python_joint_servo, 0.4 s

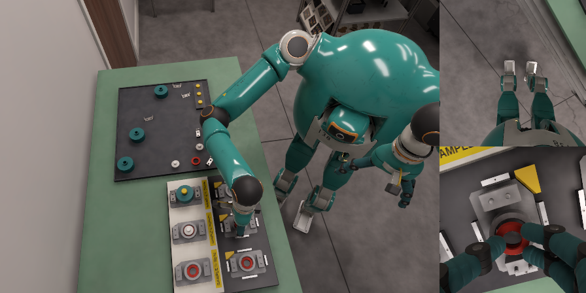R joints 68 39 -38 89 -115 110 27, 512 -164 61, -1 -1 -100, -91 -41 1, 13, tips 0 -15 144, 12 15 146, -12 16 146. L joints 109 52 -53 109 -66 109 -2, 363 85 307, 0 0 -100, 0 -100 0, 126, tips 0 75 145, 12 -74 147, -12 -74 147. Torso joints 470. Base. Camera 779 -90 916, -47 -26 -85, -49 87 1
right.servo_j([1.188, 0.682, -0.661, 1.562, -2.005, 1.924, 0.470])
right.gripper.move(0.013)
right.move_thumb(0.000, -0.015, 0.144)
right.move_index(0.012, 0.015, 0.146)
right.move_middle(-0.012, 0.016, 0.146)
left.servo_j([1.899, 0.906, -0.921, 1.900, -1.156, 1.909, -0.041])
left.gripper.move(0.126)
left.move_thumb(0.000, 0.075, 0.145)
left.move_index(0.012, -0.074, 0.147)
left.move_middle(-0.012, -0.074, 0.147)
torso.move(0.470)
base.move(0.000, 0.000, 0.000)

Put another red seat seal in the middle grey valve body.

right.servo_j([1.202, 0.711, -0.725, 1.559, -1.966, 1.865, 0.485])
right.gripper.move(0.010)
right.move_thumb(0.000, -0.013, 0.144)
right.move_index(0.012, 0.013, 0.145)
right.move_middle(-0.012, 0.015, 0.146)
left.servo_j([1.897, 0.905, -0.921, 1.900, -1.156, 1.908, -0.042])
